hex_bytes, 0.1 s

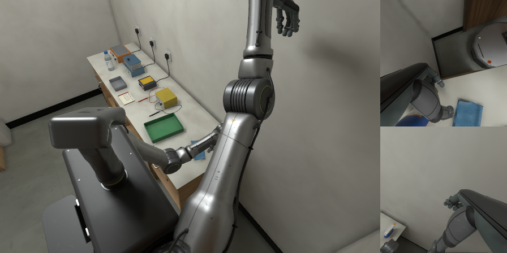R 258 359 731, 0 100 0, 83 0 56, 114, tips 18 -13 147, 25 124 148, 5 125 149, -15 125 145, -33 123 122. L 108 1132 769, -50 79 36, -63 -61 47, 36, tips 18 -19 148, 18 -93 149, 7 -51 88, -12 -48 78, -25 -47 71. Camera 2038, -2 74 67, 100 3 0

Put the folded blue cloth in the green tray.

80080080080080080000080080080080080080080080080080080080080080080081A8618208987BD8A9AFE800800800800800800800800800800800800800800800
